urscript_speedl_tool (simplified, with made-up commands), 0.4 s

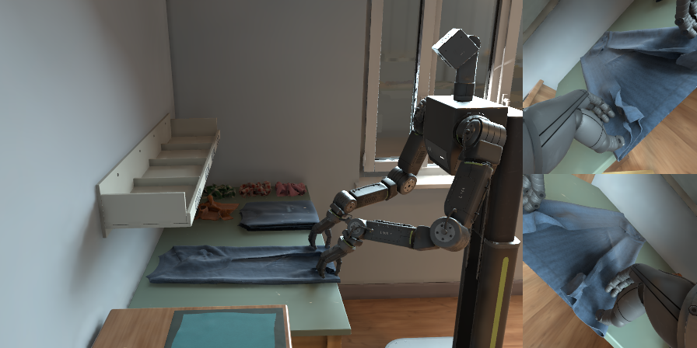R 216 841 1650, 0 100 0, -99 0 -12, 31, tips 13 18 105, 18 61 106, 3 61 105, -10 62 102, -23 63 92. L 221 840 1440, 0 100 0, 100 0 -7, 32, tips 13 -17 105, 18 -62 105, 3 -62 106, -10 -62 102, -23 -63 92. Base. Camera 867, -1 31 95, 100 2 0

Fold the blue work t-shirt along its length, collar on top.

right: speedl(in_tool([-0.002, -0.005, -0.001, 0.00, 0.00, 0.00]), a=5)
right: rq_move(156)
right: set_thumb([0.000, 0.000, 0.000])
right: set_index([0.000, 0.000, 0.000])
right: set_middle([0.000, 0.000, 0.000])
right: set_ring([0.000, 0.000, 0.000])
right: set_little([0.000, 0.000, 0.000])
left: speedl(in_tool([0.000, 0.000, 0.000, 0.00, 0.00, 0.00]), a=5)
left: rq_move(154)
left: set_thumb([0.000, 0.000, 0.000])
left: set_index([0.000, 0.000, 0.000])
left: set_middle([0.000, 0.000, 0.000])
left: set_ring([0.000, 0.000, 0.000])
left: set_little([0.000, 0.000, 0.000])
set_base([0.000, 0.000, 0.000])
